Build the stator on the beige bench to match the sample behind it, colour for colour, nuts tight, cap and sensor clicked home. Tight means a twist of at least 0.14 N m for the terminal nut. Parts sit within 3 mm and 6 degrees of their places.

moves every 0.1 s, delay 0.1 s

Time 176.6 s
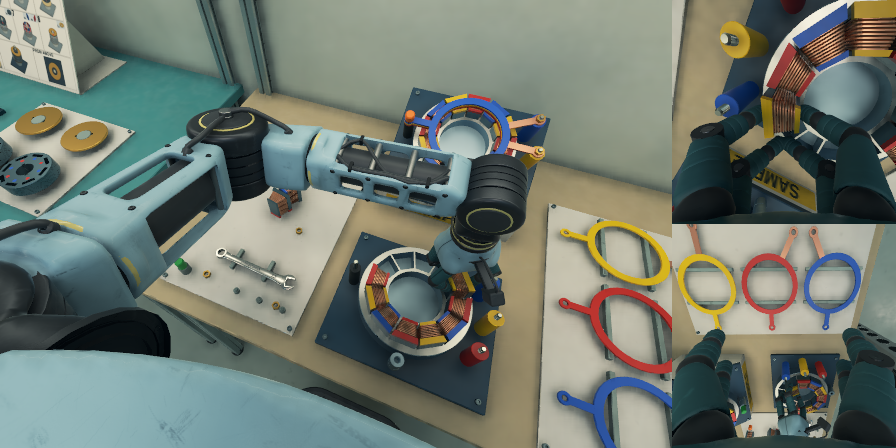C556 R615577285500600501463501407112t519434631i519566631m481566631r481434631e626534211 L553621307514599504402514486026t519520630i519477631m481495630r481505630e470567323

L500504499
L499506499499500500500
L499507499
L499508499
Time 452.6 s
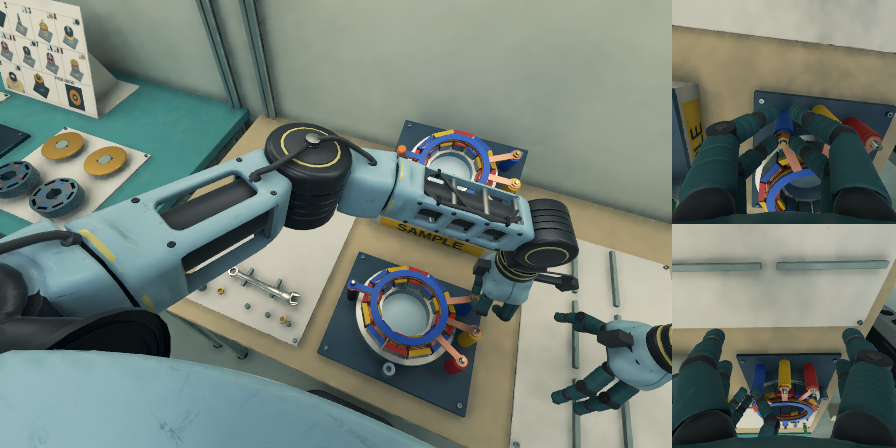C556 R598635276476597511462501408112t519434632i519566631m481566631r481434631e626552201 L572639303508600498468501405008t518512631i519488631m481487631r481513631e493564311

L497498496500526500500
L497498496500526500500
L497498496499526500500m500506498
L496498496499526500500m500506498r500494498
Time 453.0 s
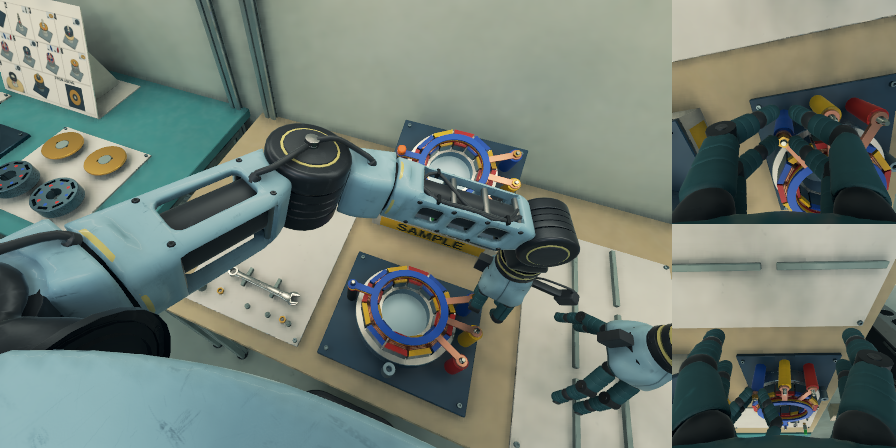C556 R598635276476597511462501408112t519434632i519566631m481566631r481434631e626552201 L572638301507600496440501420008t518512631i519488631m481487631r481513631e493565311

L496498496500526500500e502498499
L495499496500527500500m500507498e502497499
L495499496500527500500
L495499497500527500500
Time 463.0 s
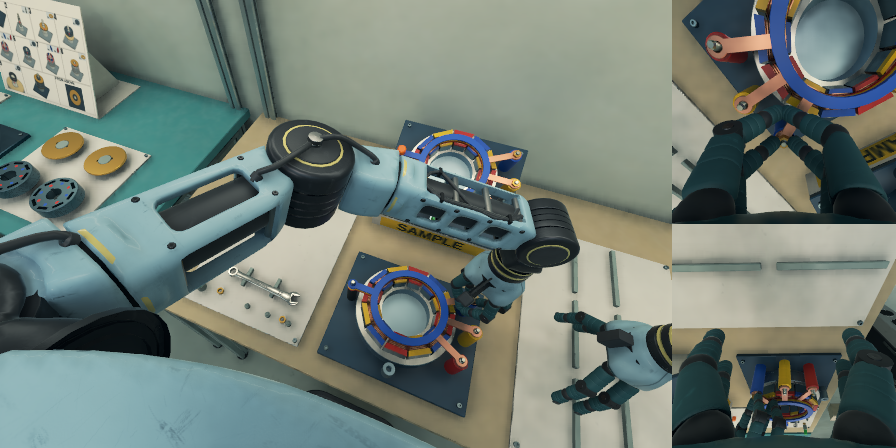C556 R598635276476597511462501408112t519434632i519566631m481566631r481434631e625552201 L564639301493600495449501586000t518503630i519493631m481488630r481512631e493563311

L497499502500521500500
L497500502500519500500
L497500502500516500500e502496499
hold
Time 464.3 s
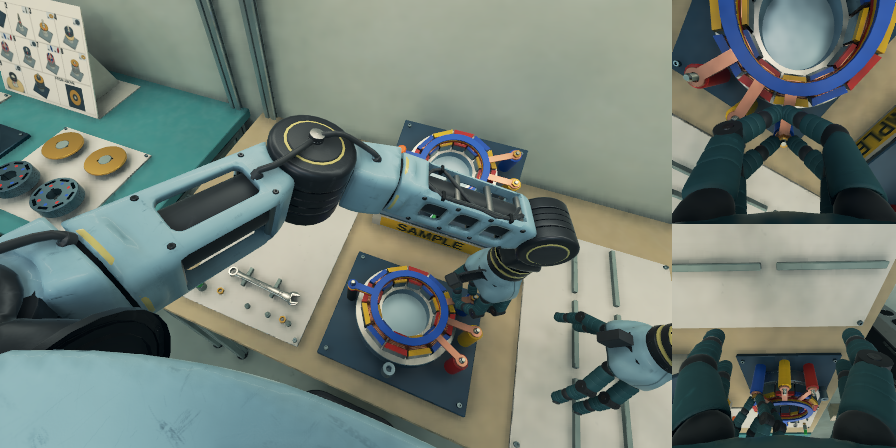C556 R598635276476597511462501408112t519434632i519566631m481566631r481434631e626552201 L563639303492600497479501598000t518503630i519493631m481489630r481511631e494562311

L498500502500519500500
L498500503500521500500
L498500503500523500500
L498500503501524500500
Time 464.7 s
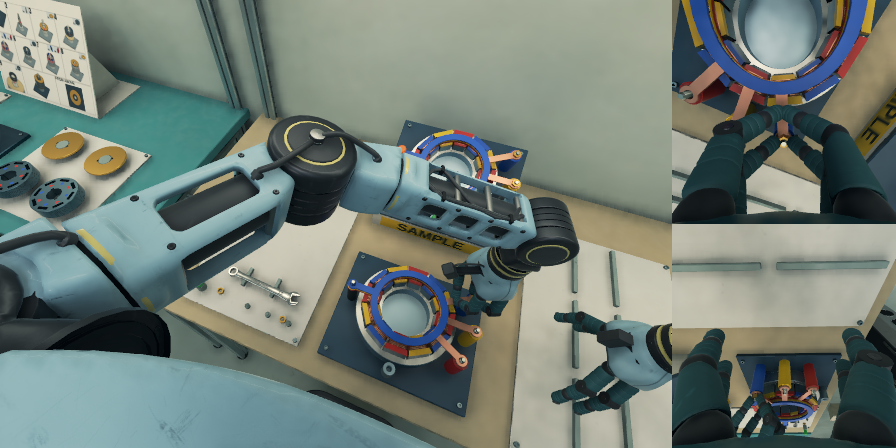C556 R598635276476597511462501408112t519434632i519566631m481566631r481434631e626552201 L563639304492600499500501600000t518503630i519493631m481489630r481511631e494562311

L499500503501524500500
L499500503500524500500
L500500503500524500500
L500500503500524500500
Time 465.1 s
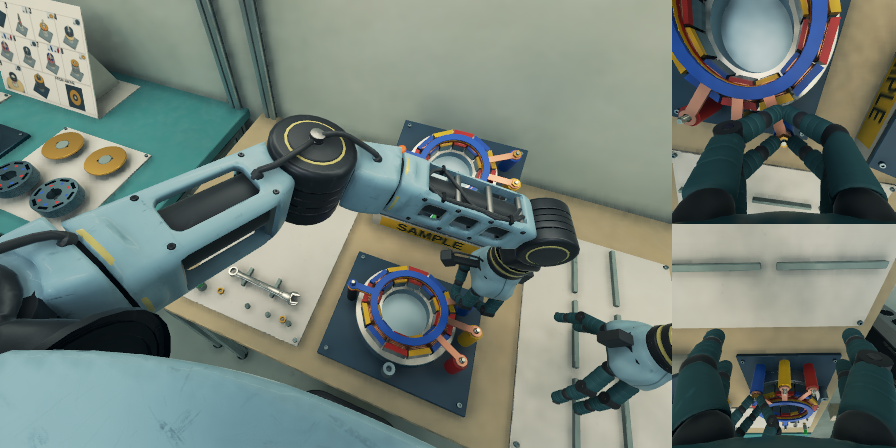C556 R598635276476597511462501408112t519434632i519566631m481566631r481434631e626552201 L563638305492600501526501597000t518503630i519493631m481491629r481511630e494562311

L500501503500522500500t500488493i500519489m500517492r500481490
L500503503500521500500t500488494i500519490m500513494r500487493e503498498
L500503502500518500500t500487493i500520489m500514493r500486493
L500503502501515500500t500486493i500521488m500515493r500485492
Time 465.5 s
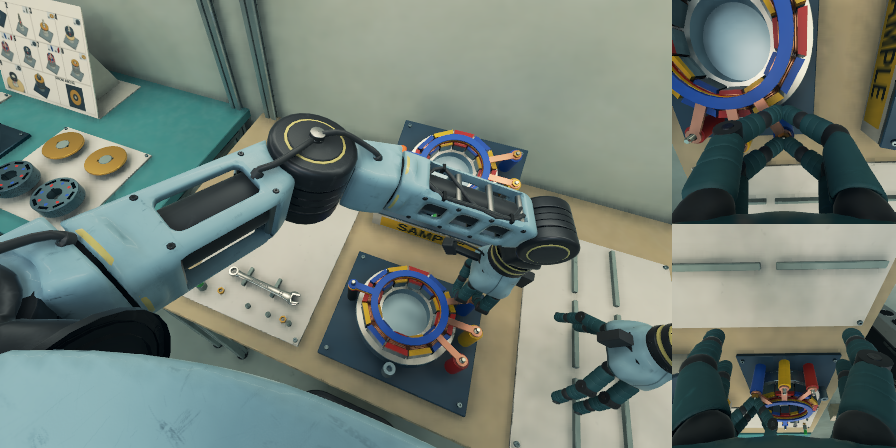C556 R598635276476597511462501408112t519434632i519566631m481566631r481434631e626552202 L564638306493600503547501588000t518504630i519493631m481494628r481506629e494561311

L499503501501510500500t500485492i500522487m500517492r500483491
Lm500517491
L499503500500503501500
hold
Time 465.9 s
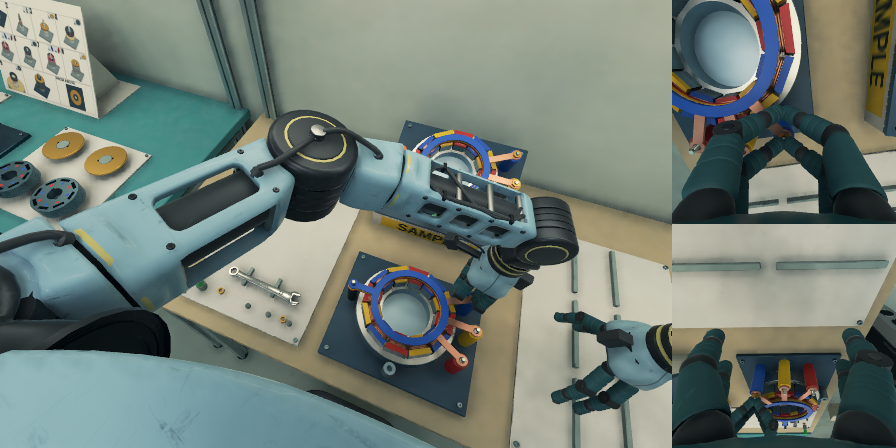C556 R598635276476597511462501408112t519434632i519566631m481566631r481434631e626552202 L564638307494600504554500584000t518503630i519493631m481494628r481506629e494561311

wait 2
L498502500t500486492m500516491
L498501500t500493495i500514491m500509495r500490494
Lt500507499i500498498m500496500r500504500
Lt500516501i500487500m500486503r500514502
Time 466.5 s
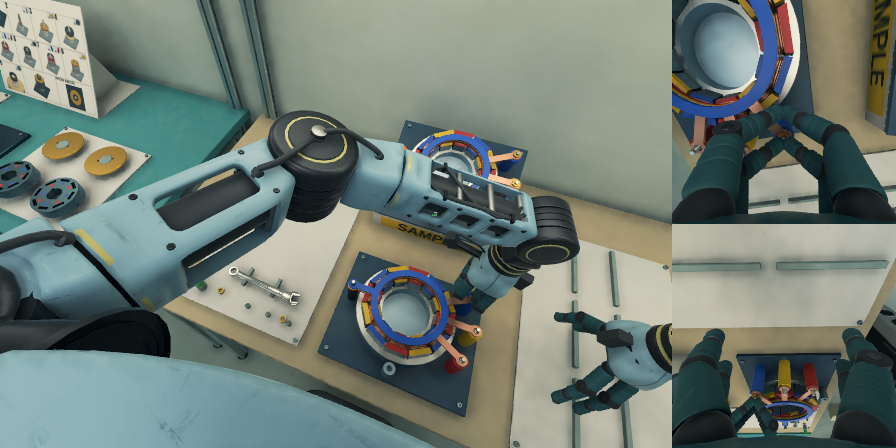C556 R598635276476597511462501408112t519434632i519566631m481566631r481434631e626552202 L564638307493600503555501583000t518504630i519493630m481494628r481506628e494561311

Lt500516501i500486501m500484503r500516503
Lm500482504r500518503
Lm500486503r500509502
Lm500496501r500502501
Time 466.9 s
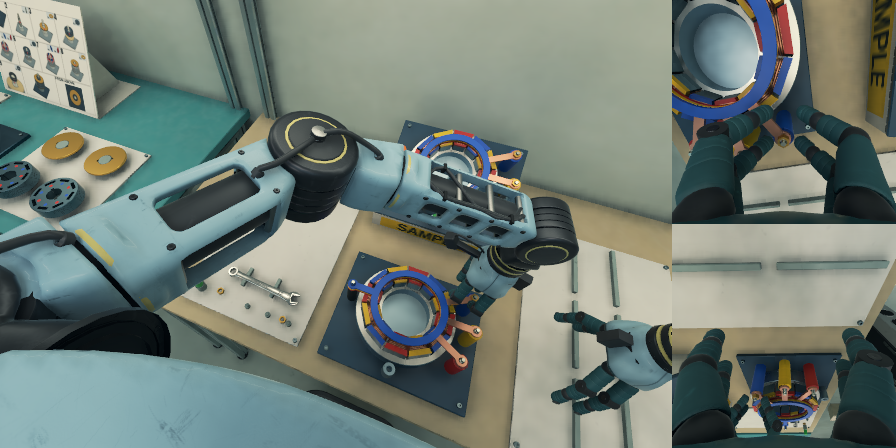C556 R598635276476597511462501408112t519434632i519566631m481566631r481434631e626552201 L563639307493600503555501583024t518521631i519480631m481477631r481522631e494561310

Lm500501500r500499500
hold
hold
L498499499500496500500m500502500
L498499498500492500500
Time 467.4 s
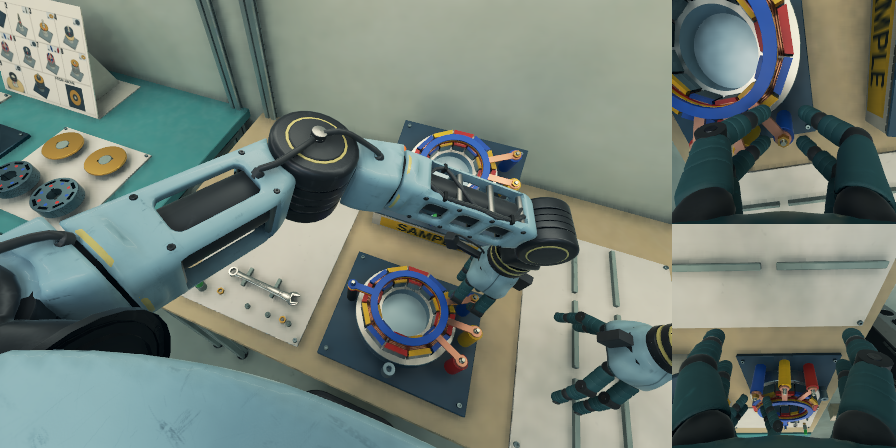C556 R598635276476597511462501408112t519434632i519566631m481566631r481434631e626552201 L563639307493600503555501584026t518521631i519479631m481478631r481522631e494561311

L498499498500488500500
L497499498501485499500
L497500497501482499500
L497500497500480500500
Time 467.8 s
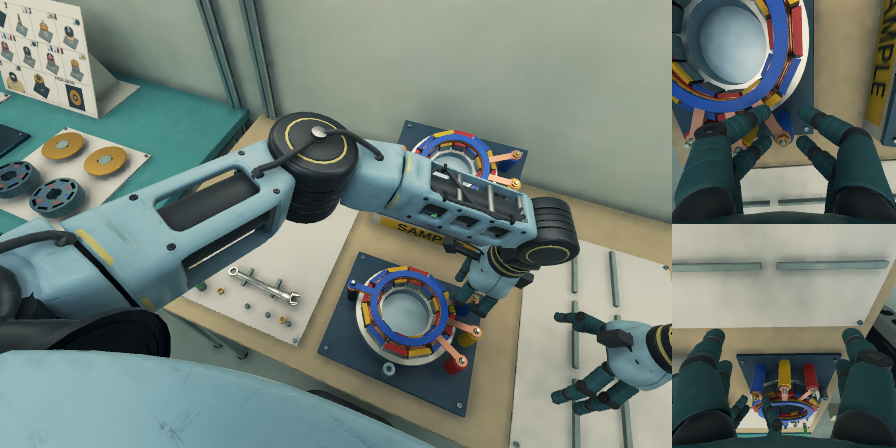C556 R598635276476597511462501408112t519434632i519566631m481566631r481434631e626552201 L563638306492600503542500591026t518521631i519479631m481479631r481521631e494561311

L497500496500479500500
L498500496500478500500
L498500496500477500500
L498500496500476500500
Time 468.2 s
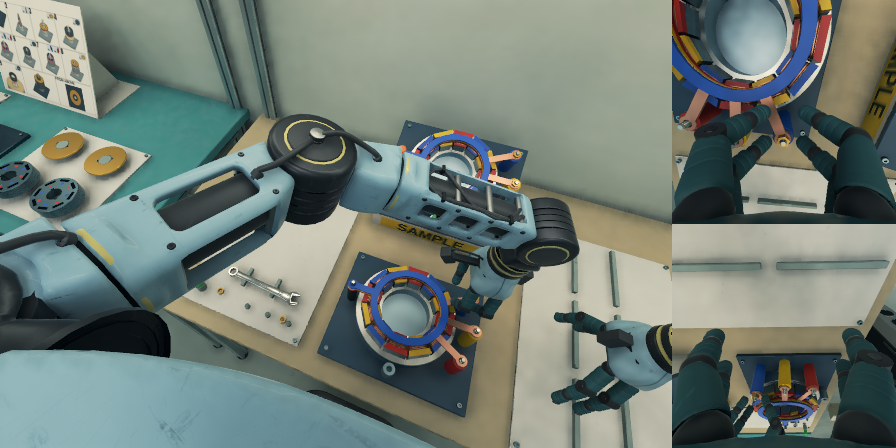C556 R598635276476597511462501408112t519434632i519566631m481566631r481434631e626552201 L563639305492600501519501598026t518521631i519479631m481479631r481521631e494562311

L498499495500476500500e501499499
L498499495500476500500
L499499495500476500500
L499499495500476500500
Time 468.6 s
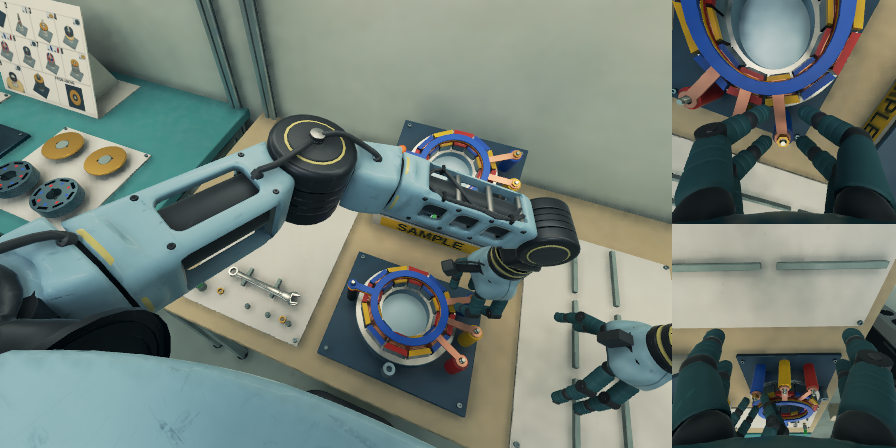C556 R598635276476597511462501408112t519434632i519566631m481566631r481434631e626552201 L563638304492600499497500600026t518521631i519479631m481479631r481521631e494562311

L499500496500477500500
L499500497500478500500
L499500497500480500500
L500500497500481499500
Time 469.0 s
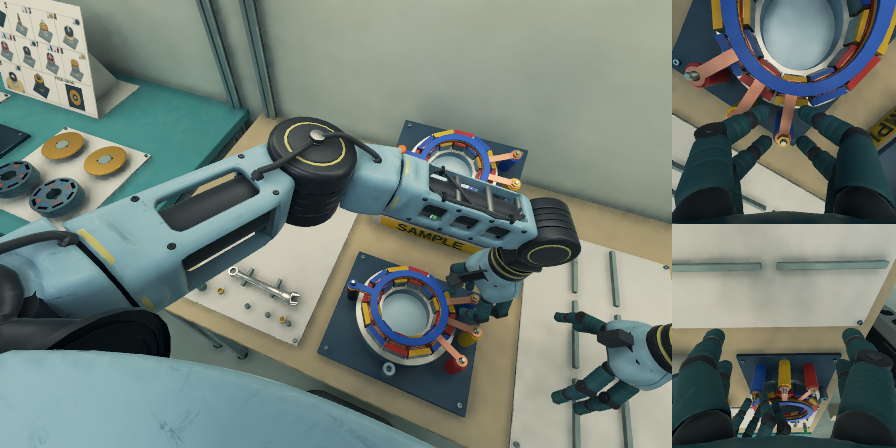C556 R598635276476597511462501408112t519434632i519566631m481566631r481434631e626552201 L563639303492600497469500595026t518521631i519479631m481479631r481521631e494563310

L500499497500484499500
L499499497500486500500
L499499497500490500500
hold
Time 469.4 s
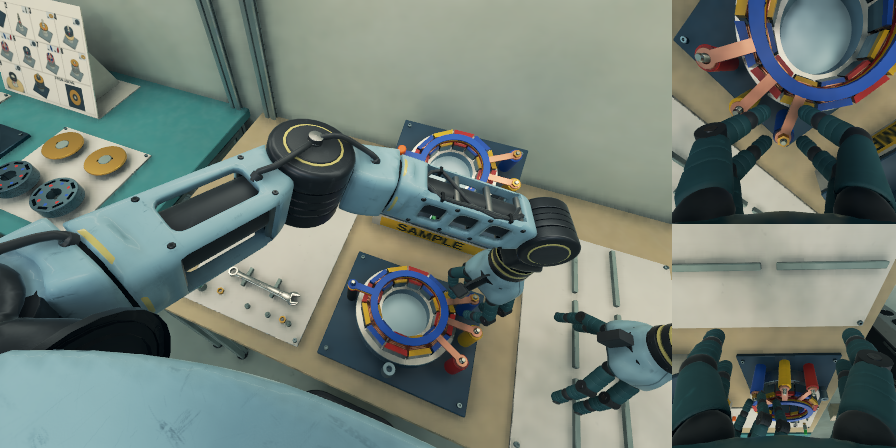C556 R598635276476597511462501408112t519434632i519566631m481566631r481434631e626552201 L564638302493600496454500589026t518521631i519479631m481479631r481521631e494563310

hold
Lt500496500i500504500m500506500r500495500
hold
Lt500496500i500504500
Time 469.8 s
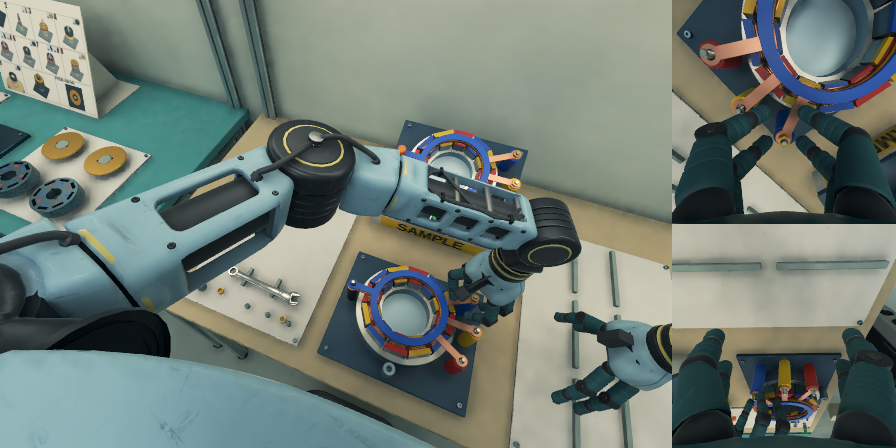C556 R598635276476597511462501408112t519434632i519566631m481566631r481434631e626552201 L564638302493600496452501588021t518519631i519482631m481483631r481519631e494563310

Lt500496500i500504500m500504500r500495500
Lt501500500i500501500m500502499r500499500
Lt500496499i500507498m500509497r500492498
Lt500498500i500502500m500501500r500498500
Lt500495498i500508497m500508497r500492497
Lt500491496i500514494m500516493r500484493
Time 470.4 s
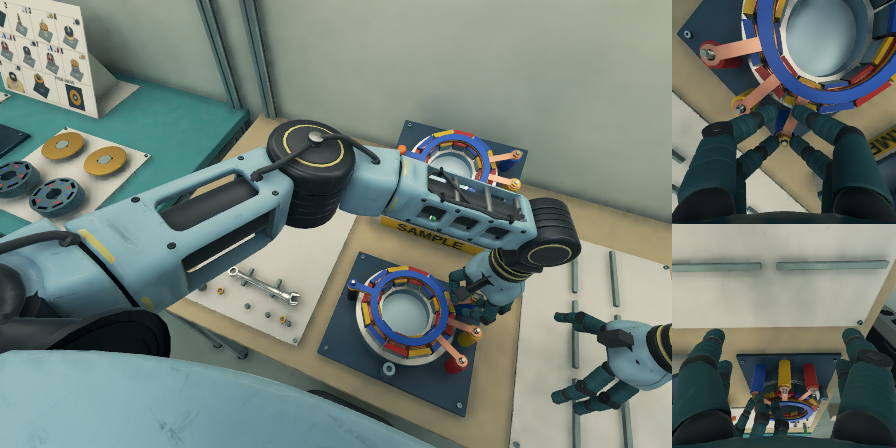C556 R598635276476597511462501408112t519434632i519566631m481566631r481434631e626552201 L564638302493600496453501588011t519514630i519487630m481487631r481514631e494563310

Lt500487494i500520490m500523488r500478489
Li500516492m500521489
L498501500t500496499i500506497m500514494r500487494
Lt500506504i500490505m500491504r500508504
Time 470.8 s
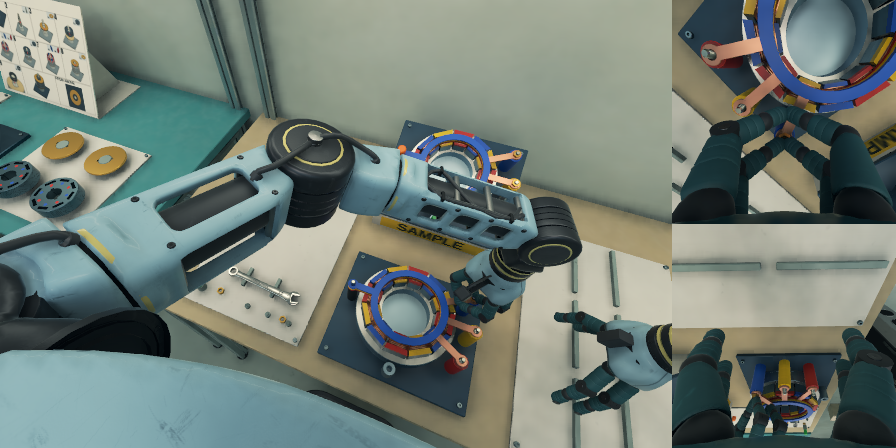C556 R598635276476597511462501408112t519434632i519566631m481566631r481434631e626552201 L564638302493600496453501588000t519508628i519496626m481494628r481507628e494563311

L498503500m500489504r500509504
L498504500m500488505r500510505
L498506500m500487505r500511505
L498507500m500490503r500512505
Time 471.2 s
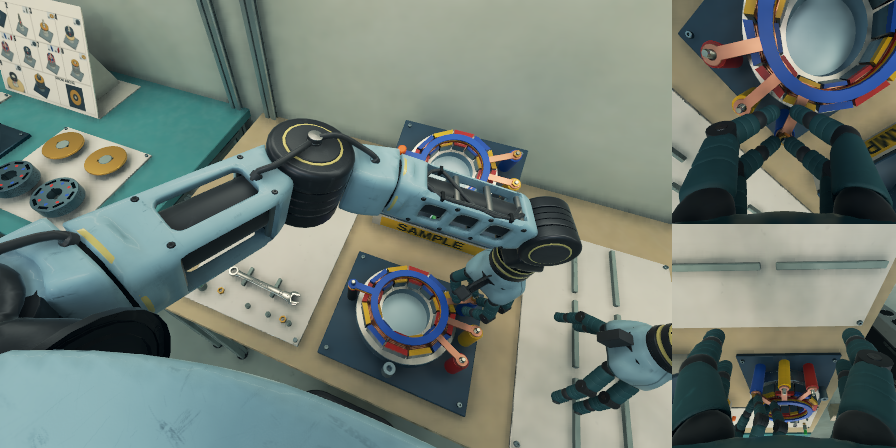C556 R598635276476597511462501408112t519434632i519566631m481566631r481434631e626552202 L564638302494600496453500588010t519513631i519487631m481485632r481508629e494563311

Li500499500m500500499r500514505
Lm500504498r500515505
Lr500516506
Lr500517506
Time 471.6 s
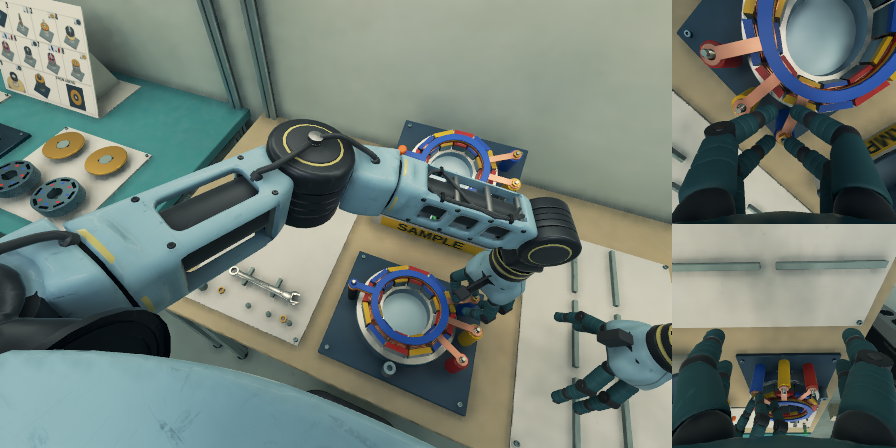C556 R598635276476597511462501408112t519434632i519566631m481566631r481434631e626553202 L564638302494600497453500588011t519513631i519486631m481486631r481508628e494563311

Lr500519507
Lr500520507
Lt500506500i500494500m500495500r500527506
L498504501t500509500i500491500m500492500r500533505
L498501501i500492500r500535504
L498495501r500519501
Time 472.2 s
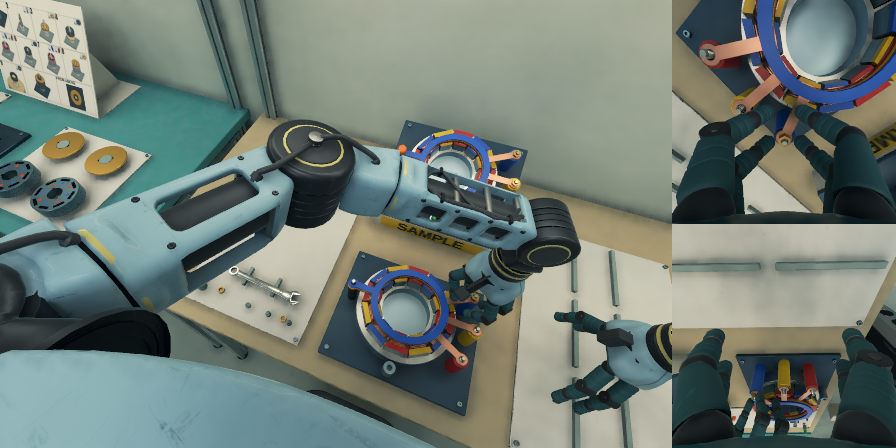C556 R598635276476597511462501408112t519434632i519566631m481566631r481434631e626552202 L564639302494600496453500588023t519520631i519481631m481481631r481527633e494563311

L498489499r500493498e501492501
L497490498r500485498
Lr500485498
hold
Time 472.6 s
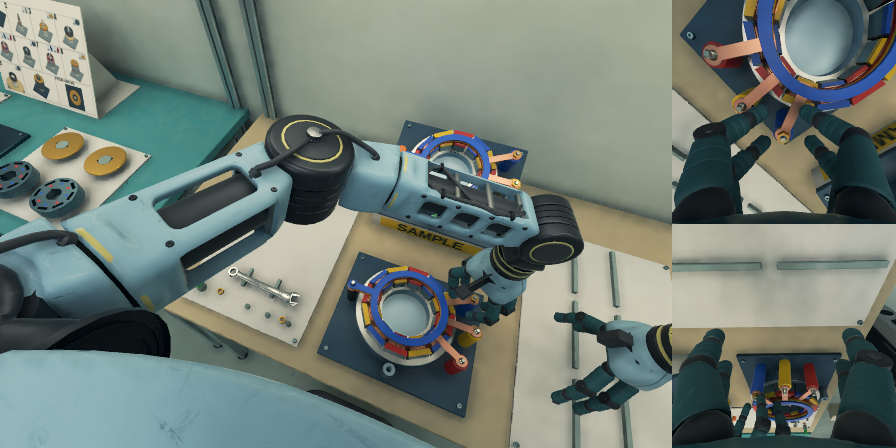C556 R598635276476597511462501408112t519434632i519566631m481566631r481434631e626552201 L564637302493600496453500588029t519522631i519478631m481478631r481526632e494562311

hold
hold
L498502499t500497499i500503499m500503499r500497499
L498504498t500495498i500507498m500506498r500494498
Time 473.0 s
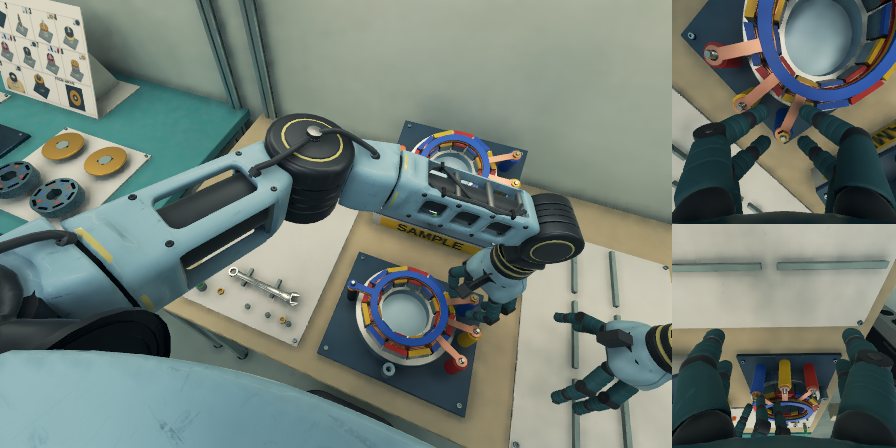C556 R598635276476597511462501408112t519434632i519566631m481566631r481434631e625552201 L564637302493600496453501588028t519522631i519478631m481478631r481522631e493562311

L498506498t500498500i500502500m500502500r500498500
L499506499t500497499i500506499m500505499r500494499
Lt500499501i500500501m500501501r500499501
L499502500t500498500i500503500m500503500r500498500
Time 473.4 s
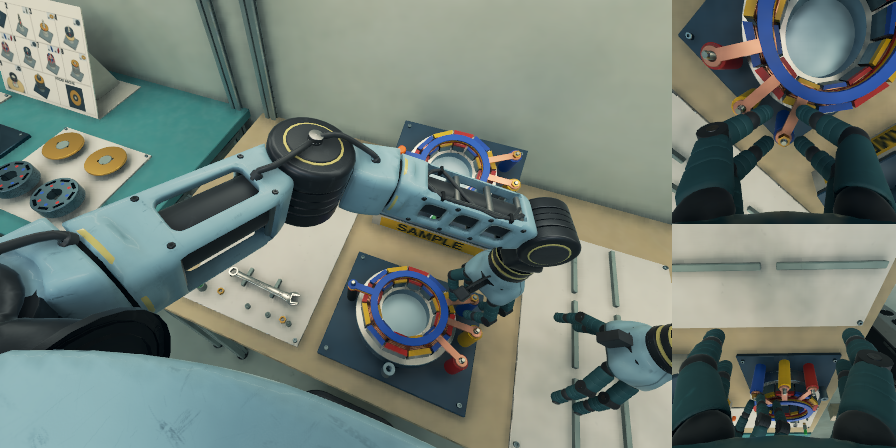C556 R598635276476597511462501408112t519434632i519566631m481566631r481434631e626552201 L564639302493600496452501588019t519518630i519483630m481483630r481517630e494563311

Lt500502501i500498501m500498501r500502501
Lt500498499i500505499m500504499r500496499
Lt500496501i500503501m500503501r500497501
L499500499t500496500i500504500r500496500
Lt500496501m500503501r500497501
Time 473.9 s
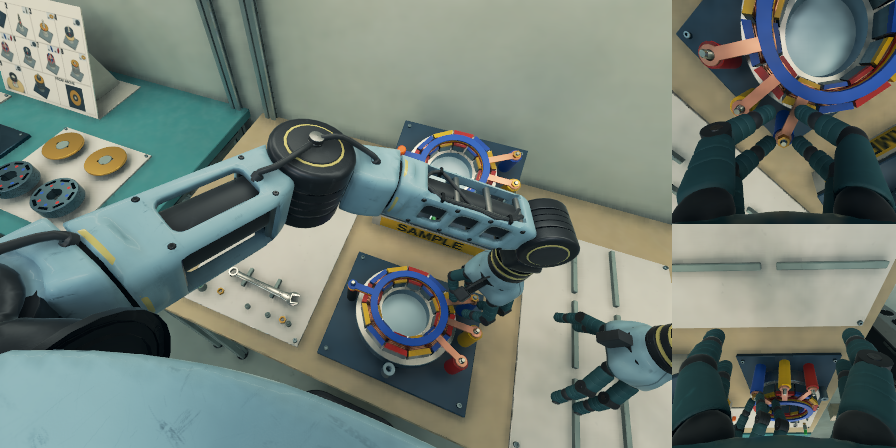C556 R598635276476597511462501408112t519434632i519566631m481566631r481434631e626552201 L564639302493600496453501588015t519517630i519485630m481485630r481516630e494563310

Lt500498499i500504499m500504499r500496499
Lt500496499i500507498m500507498r500493498
Lt500499500i500500501m500501500r500499500
Li500498501r500499500
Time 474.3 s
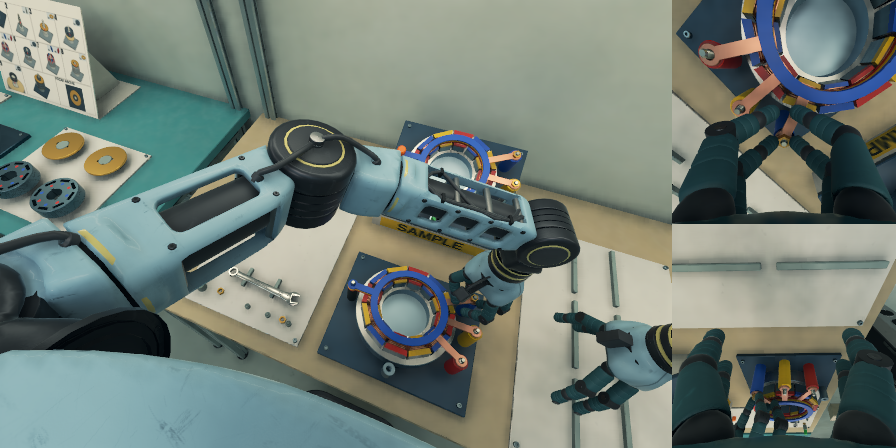C556 R598635276476597511462501408112t519434632i519566631m481566631r481434631e626552201 L564639302493600496453501588006t519512630i519490630m481487631r481513631e494563310

Li500497501
Lr500498500
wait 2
L498500500500505500500m500502499
L497500501500510500500r500497499
L497500502500516500500
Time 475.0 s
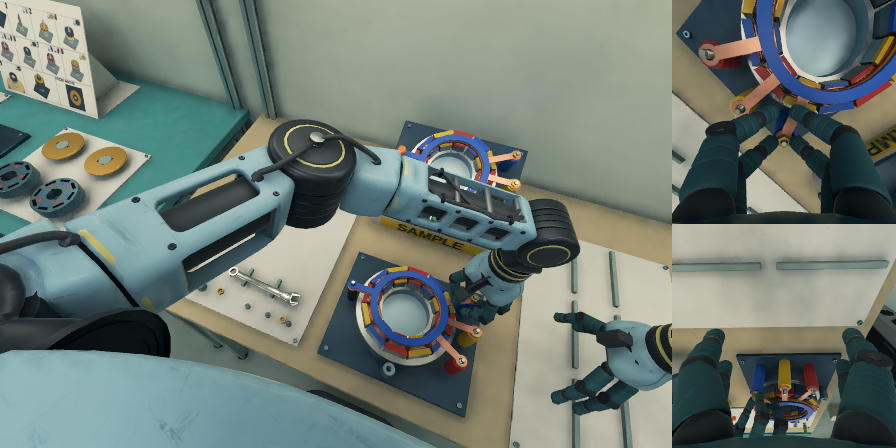C556 R598635276476597511462501408112t519434632i519566631m481566631r481434631e626552201 L564639302493600496455501589009t519512631i519488631m481487631r481514632e494563310

L497500503500521500500
L497500503500524500500
L497500503500525500500r500497499
L497499503500525500500
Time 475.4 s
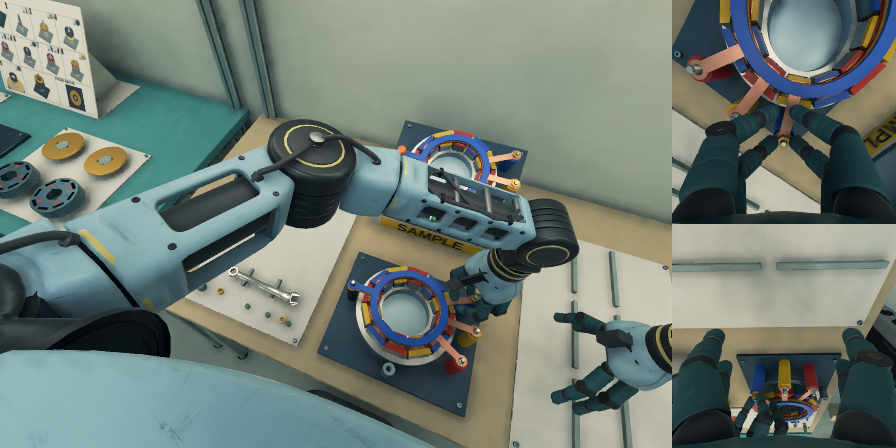C556 R598635276476597511462501408112t519434632i519566631m481566631r481434631e626552201 L563639303492600497475501597009t519512631i519488631m481486631r481513631e494563310

L497499504500525500500m500503499
L498500504500526500500e502496499
L498500503500526500500r500496499
L499499503500526500500
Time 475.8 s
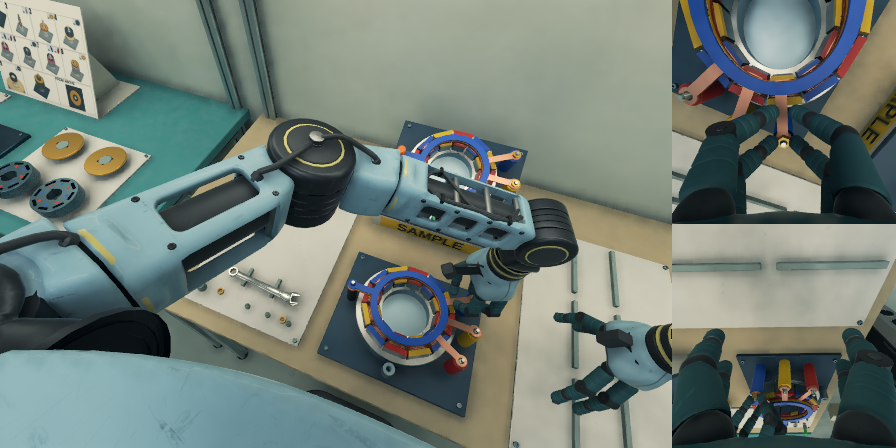C556 R598635276476597511462501408112t519434632i519566631m481566631r481434631e626552201 L563639304492600499502501600009t519512631i519488631m481486631r481513631e494562311

L499499503500525500500
L499499503500525500500m500504499
L499499503500525500500
L500498503500526499500
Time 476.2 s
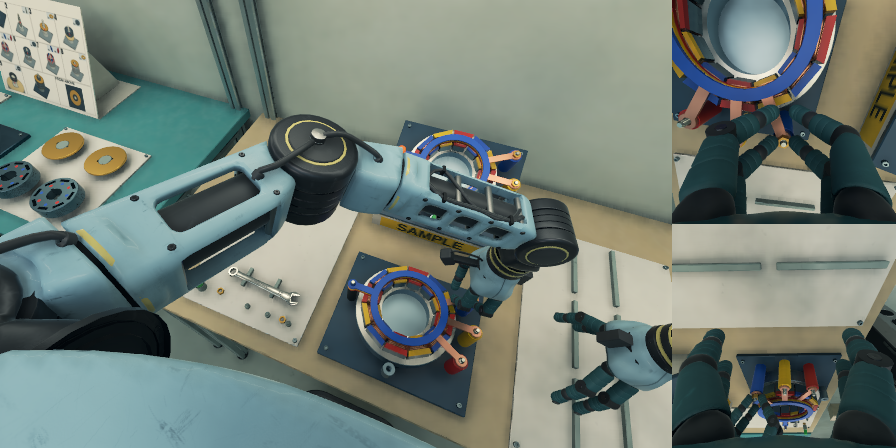C556 R598635276476597511462501408112t519434632i519566631m481566631r481434631e625552201 L563639305492600501529501596009t519512631i519488631m481486631r481513631e494562310

L500498503500525499500
L500498502500521499500m500504499
L499498501500516500500
Lr500496498
